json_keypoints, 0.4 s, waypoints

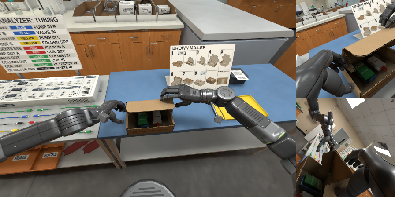R 443 -117 976, 26 69 -68, -1 70 71, 71, tips 15 4 124, 21 90 125, 4 90 125, -12 90 121, -27 88 109. L 411 96 929, 10 -47 -88, -96 19 -21, 41, tips 15 -19 125, 21 -74 125, 4 -75 125, -13 -76 121, -27 -77 110. Base. Head -3 46. Camera 86 -4 1397, 67 -3 -74, -5 -100 0
{"right": {"points": [412.1, -200.1, 1057.6, 443.7, -149.3, 944.1, 442.3, -85.4, 1008.6], "thumb": [15.0, 4.3, 124.2], "index": [21.2, 90.3, 125.3], "middle": [4.2, 89.8, 125.0], "ring": [-12.4, 89.8, 121.3], "little": [-26.7, 88.1, 109.5]}, "left": {"points": [399.2, 152.1, 1034.3, 381.8, 101.4, 922.7, 440.0, 90.1, 935.2], "thumb": [15.2, -18.5, 124.5], "index": [21.0, -73.9, 125.2], "middle": [4.5, -74.6, 125.2], "ring": [-12.6, -75.7, 121.3], "little": [-27.0, -76.9, 109.6]}, "base": [0.0, 0.0, 0.000], "head": [-0.050, 0.801]}

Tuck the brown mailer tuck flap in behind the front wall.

{"right": {"points": [407.6, -201.2, 1048.7, 440.0, -148.5, 936.6, 434.0, -85.6, 1000.1], "thumb": [16.3, 5.6, 124.4], "index": [20.7, 89.6, 125.5], "middle": [4.2, 90.0, 125.0], "ring": [-12.4, 90.4, 121.3], "little": [-27.7, 91.4, 108.0]}, "left": {"points": [395.0, 152.7, 1028.0, 376.9, 101.6, 916.5, 436.9, 90.3, 929.4], "thumb": [15.3, -18.4, 124.5], "index": [21.1, -75.4, 125.4], "ring": [-12.6, -75.8, 121.3], "little": [-26.9, -77.1, 109.6]}, "base": [-0.3, 0.0, 0.000], "head": [-0.052, 0.800]}
